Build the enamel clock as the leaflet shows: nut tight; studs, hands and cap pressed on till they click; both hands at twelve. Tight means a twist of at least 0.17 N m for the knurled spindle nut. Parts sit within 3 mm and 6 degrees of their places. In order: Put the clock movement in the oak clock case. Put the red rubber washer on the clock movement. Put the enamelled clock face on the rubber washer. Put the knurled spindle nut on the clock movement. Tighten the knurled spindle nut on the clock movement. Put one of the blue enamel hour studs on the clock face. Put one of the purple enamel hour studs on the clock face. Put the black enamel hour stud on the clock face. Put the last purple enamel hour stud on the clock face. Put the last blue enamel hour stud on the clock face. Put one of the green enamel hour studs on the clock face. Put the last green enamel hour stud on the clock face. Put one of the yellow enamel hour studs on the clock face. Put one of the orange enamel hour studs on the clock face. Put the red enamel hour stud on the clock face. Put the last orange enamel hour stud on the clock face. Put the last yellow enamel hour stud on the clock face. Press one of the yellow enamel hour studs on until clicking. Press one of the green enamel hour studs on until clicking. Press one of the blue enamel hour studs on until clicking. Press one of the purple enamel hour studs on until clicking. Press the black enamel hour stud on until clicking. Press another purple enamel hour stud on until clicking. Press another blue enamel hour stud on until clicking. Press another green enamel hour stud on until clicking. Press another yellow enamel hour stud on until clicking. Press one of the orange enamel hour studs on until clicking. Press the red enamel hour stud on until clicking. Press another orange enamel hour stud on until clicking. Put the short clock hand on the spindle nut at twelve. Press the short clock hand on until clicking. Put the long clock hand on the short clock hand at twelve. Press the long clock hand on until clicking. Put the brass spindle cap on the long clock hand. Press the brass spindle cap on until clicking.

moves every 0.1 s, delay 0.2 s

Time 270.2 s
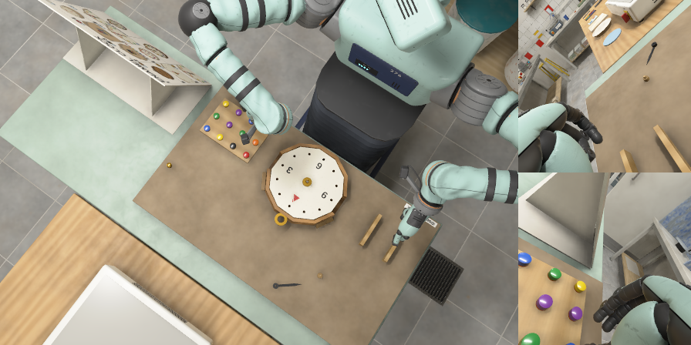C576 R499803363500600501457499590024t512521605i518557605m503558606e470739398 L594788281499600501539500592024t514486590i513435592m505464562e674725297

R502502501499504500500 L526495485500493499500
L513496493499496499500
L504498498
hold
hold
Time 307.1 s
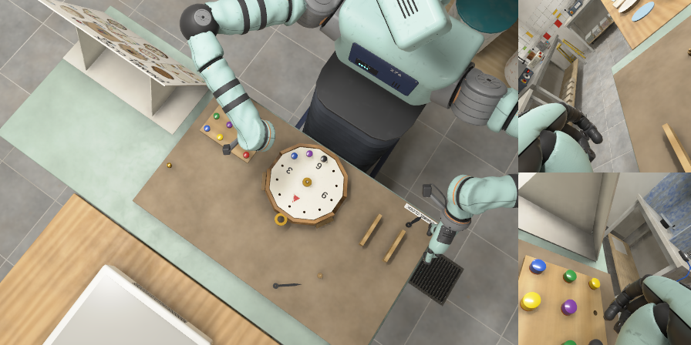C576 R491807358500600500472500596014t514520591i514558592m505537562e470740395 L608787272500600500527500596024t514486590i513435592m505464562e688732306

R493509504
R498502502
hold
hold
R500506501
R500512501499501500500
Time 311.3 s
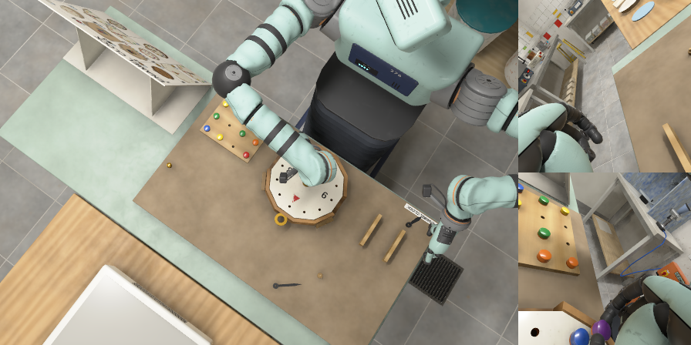C576 R534805336499600500486500599007t515525590i516551592m505538553e491751363 L608787272500600500527500596024t514486590i513435592m505464562e688732306

R541502480499504499500
R525509488
R510514497e510516496
R502509501
hold
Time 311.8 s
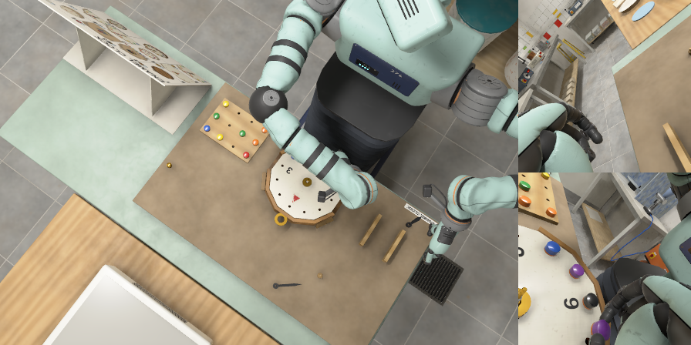C576 R556807325499600501492499600007t515525590i516551592m505538553e510755351 L608787272500600500527500596024t514486590i513435592m505464562e688732306

hold
R500499501
hold
R500499502
R500499503
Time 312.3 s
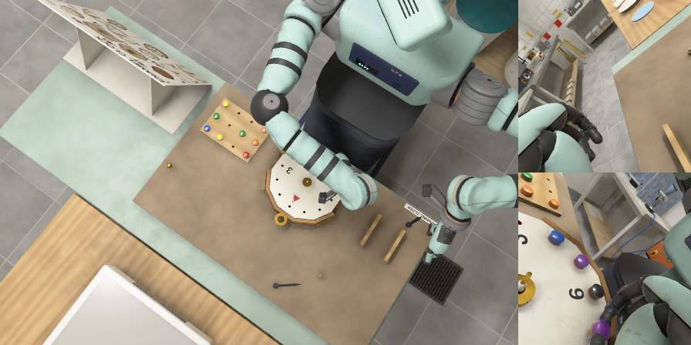C576 R557809325500600500492500600007t515525590i516551592m505538553e511758351 L608787272500600500527500596024t514486590i513435592m505464562e688732306

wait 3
R500498502
hold
R499498502
hold
hold
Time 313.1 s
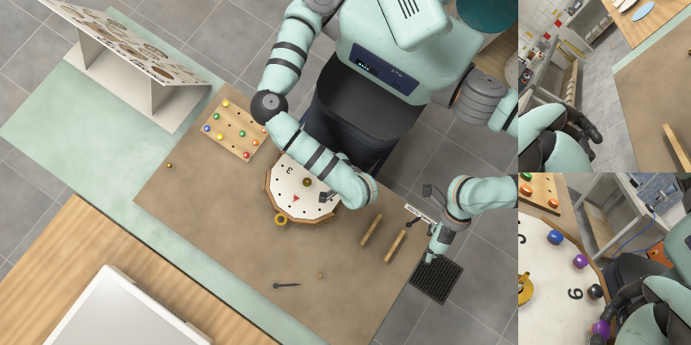C576 R557809325500600500492500600007t515525590i516551592m505538553e511758351 L608787272500600500527500596024t514486590i513435592m505464562e688732306

hold
R500500502
R500502502
hold
R500500501
R500500502
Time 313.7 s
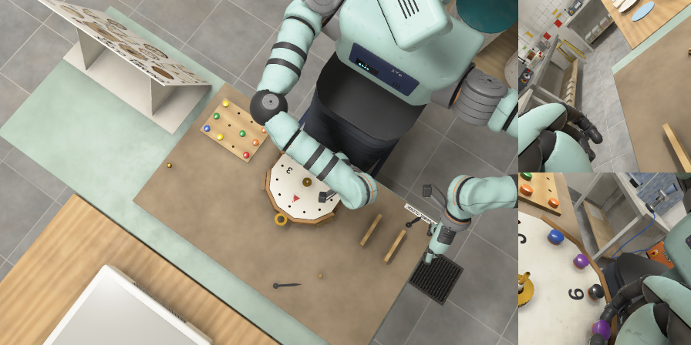C576 R557810325500600500492500600007t515525590i516551592m505538553e510758351 L608787272500600500527500596024t514486590i513435592m505464562e688732306

hold
R500499503
R500499503t502510496
R499499502
Rt502507497i500492496
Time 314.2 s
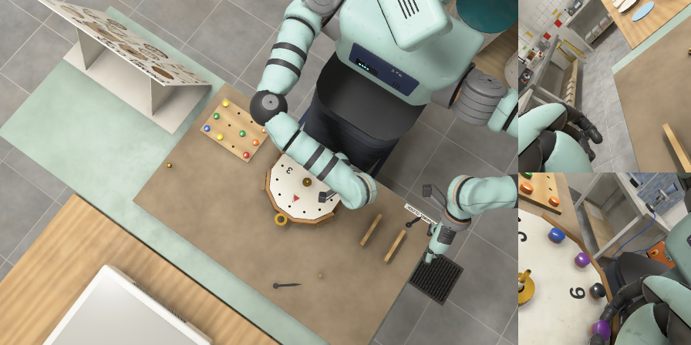C576 R557811325500600500492500600007t515525590i516551592m505538553e510759352 L608787272500600500527500596024t514486590i513435592m505464562e688732306

Rt501504498i499495497
R500499501
Ri501496498
R500500501
hold
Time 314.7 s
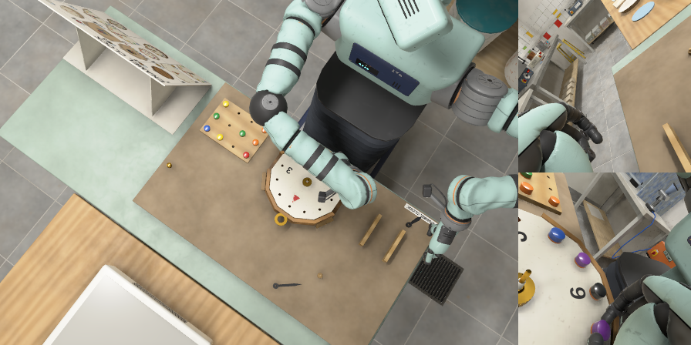C576 R557811325500600500492500600007t517525590i515551592m505538553e510759352 L608787272500600500527500596024t514486590i513435592m505464562e688732306

R500499501
Ri501494497
Rt500505498
Rt500504499i501496498
Rt500501500i500498500
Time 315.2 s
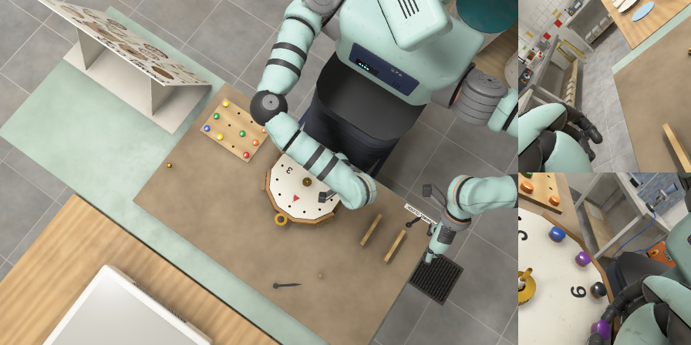C576 R557811325500600500492500600007t517525590i515551592m505538553e510759351 L608787272500600500527500596024t514486590i513435592m505464562e688732306

Rt500499500i500501500
Rt500498500i500502500
Rt500498500i500502500
Rt500497500i500503500
Rt499496500i499506500m500500501
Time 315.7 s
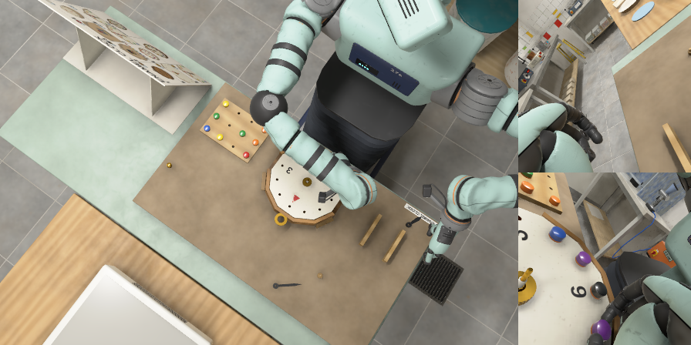C576 R557811325500600500492500600009t516524590i515552592m505538553e510759351 L608787272500600500527500596024t514486590i513435592m505464562e688732306

Rt498498500m500499505
Rm500498506
Rm500499506
R500497502m500500505
R498488502
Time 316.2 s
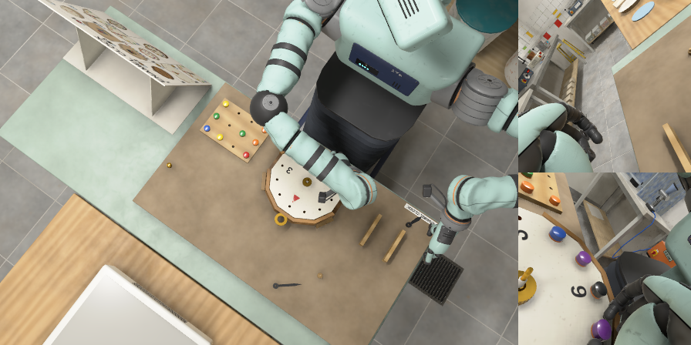C576 R557811325500600500492500600015t515520590i514559592m505536558e510759351 L608787272500600500527500596024t514486590i513435592m505464562e688732306

R494479503m500500502
R478483509500499500500m500500501
R461491516500497500500
R452496520500496500500
R450498521501496500500
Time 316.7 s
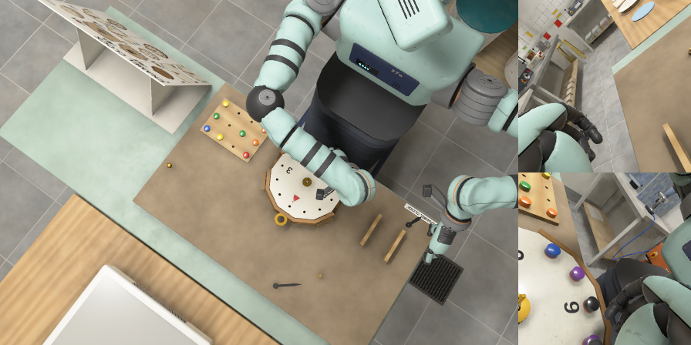C576 R551805327500600499491501600015t515520590i514559592m505536562e502753356 L608787272500600500527500596024t514486590i513435592m505464562e688732306

R451499521501497500500e467491526
R451499520501497501500e469489529
R451498519501496501500e473487529
R451497519500496501500
R451499520500496501500
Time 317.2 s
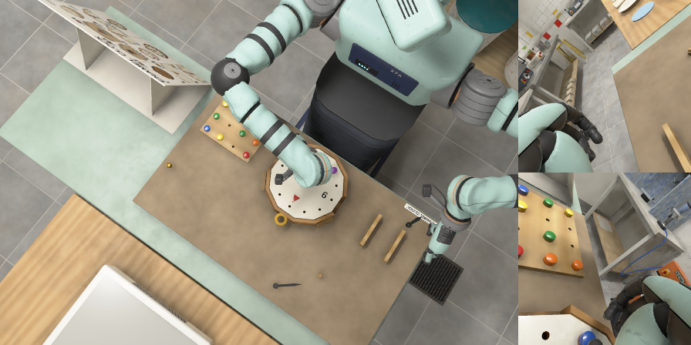C576 R524804338500600499484501599015t515520590i514559592m505536562e484747371 L608787272500600500527500596024t514486590i513435592m505464562e688732306

R451499520501496500500
R451499520501497500500
R452499519500497501500
R451499520500496501500
R450500520501496501500
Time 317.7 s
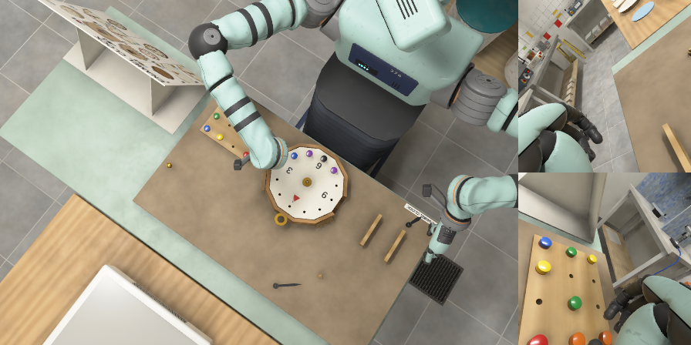C576 R500804347501600500479501598015t515520590i514559592m505536562e475741386 L608787272500600500527500596024t514486590i513435592m505464562e688732306

R450504519501496501500
R454509517500497501500
R467514513
R480515508
R491509504
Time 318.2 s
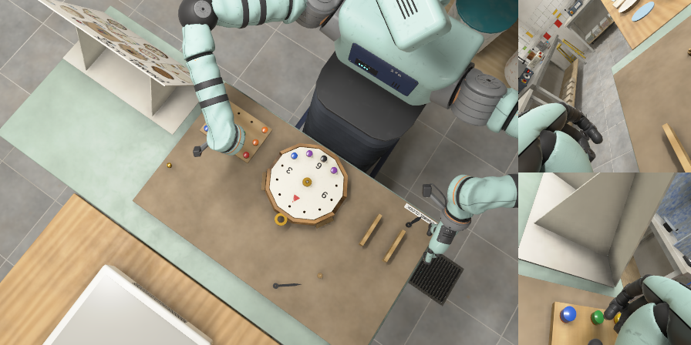C576 R473807356500600500472500596015t515520590i514559592m505536562e470737400 L608787272500600500527500596024t514486590i513435592m505464562e688732306

R497502502
hold
hold
R502506501
R503513501
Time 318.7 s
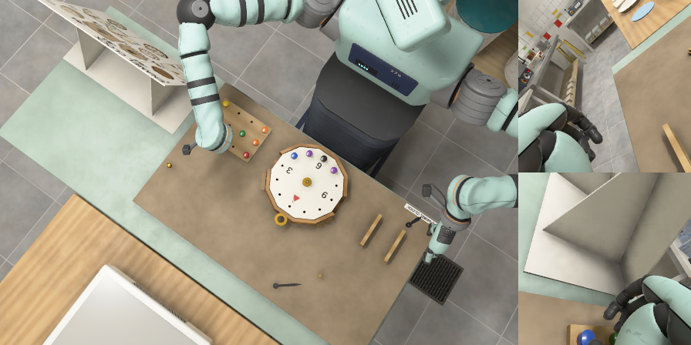C576 R468811358500600500472500596015t515520590i514559592m505536562e469739402 L608787272500600500527500596024t514486590i513435592m505464562e688732306

R502514501
R501510501
R501505502
hold
hold
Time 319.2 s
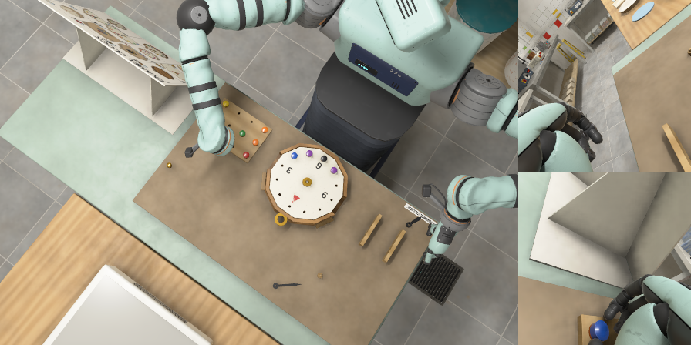C576 R468817358500600500472500596015t515520590i514559592m505536562e468742401 L608787272500600500527500596024t514486590i513435592m505464562e688732306

hold
Rt500503500i500497500
Rt500505500i500495500
Ri500495500
Ri501495500
Rt500501500i501495500
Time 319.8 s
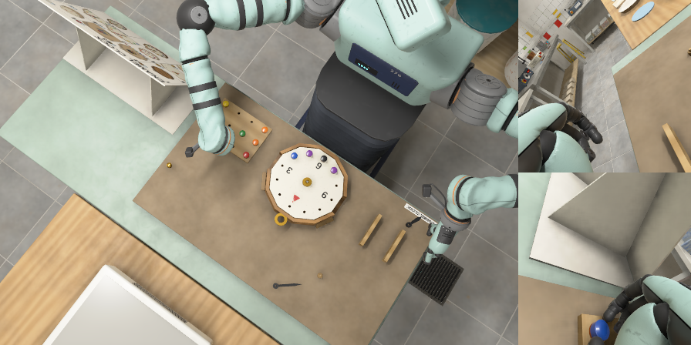C576 R468817358500600500472500596009t515524590i514555592m505536562e468743401 L608787272500600500527500596024t514486590i513435592m505464562e688732306

Rt500497500i501495500
Rt500500499i500498499
Rt500505498i500495497m500500498
Rt501511496i501493495m500500497
Rt501510496i502492495
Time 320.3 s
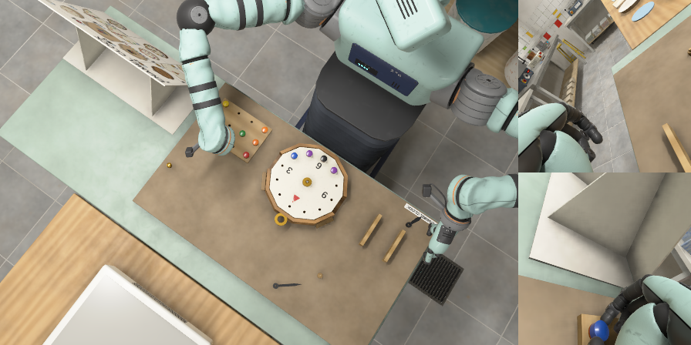C576 R469817358500600500472500596008t514523590i515551592m505536562e468743401 L608787272500600500527500596024t514486590i513435592m505464562e688732306

Rt501511495i502490495m500500497
hold
Rm500500497
hold
hold
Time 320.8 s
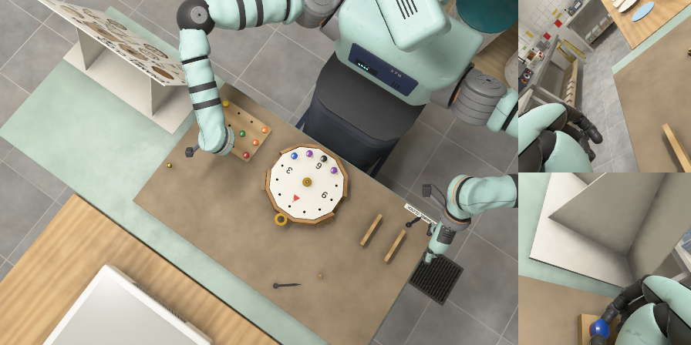C576 R469817358500600500472500596006t515525590i515551592m505537558e468743401 L608787272500600500527500596024t514486590i513435592m505464562e688732306

R500488501m500500498
R501475500500499500500
R508465497500498500500e504484500
R517462494500497500500m500501498
R529474487500495500500
R541491480501493500500
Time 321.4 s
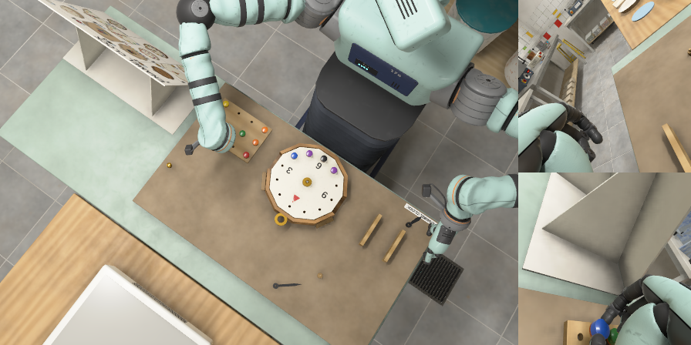C576 R471806357500600500470500595006t515525590i515551592m505537554e470735402 L608787272500600500527500596024t514486590i513435592m505464562e688732306

R546498476501492500500
R547499475500491500500
R547500476499491499500
R546501477500492499500
R547500478500492499500
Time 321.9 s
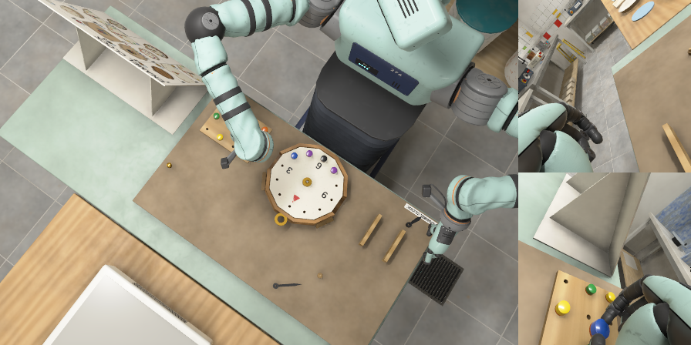C576 R493802345499600500456499590006t515525590i515551592m505538553e477735384 L608787272501600500527500596024t514486590i513435592m505464562e688732306

R547498479499492499500
R546498480499492499500e527506468
R545498480499492500500e530506469
R544498480499491500500e533504471
R544498480500491499500
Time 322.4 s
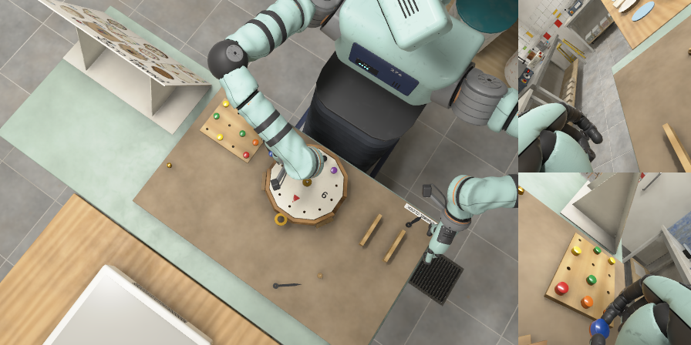C576 R517802334499600500444499583006t515525590i515551592m505538553e489737369 L608787272500600500527500596024t514486590i513435592m505464562e688732306

R545499480500492499500
R546500479499492499500
R548499478499491499500
R546499480499491499500
R535505485499493499500
